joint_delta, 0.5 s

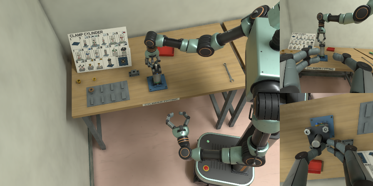R joints 41 2 55 2 -96 -18, 622 -260 1040, 0 0 -100, 96 28 0, 2, tips 0 -10 145, 12 9 146, -12 9 146. L joints -11 11 83 114 -73 -20, 422 95 1080, 37 -92 11, -93 -37 0, 29, tips 0 24 129, 12 -23 131, -12 -23 131. Torso joints 943. Base. Camera 371 761 2317, 19 -52 -84, -97 -21 -9

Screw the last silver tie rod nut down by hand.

R499500503500501503510t500495500i500507500m500503500 L500500500500500500499t500500500i500501500m500500500 B500500500
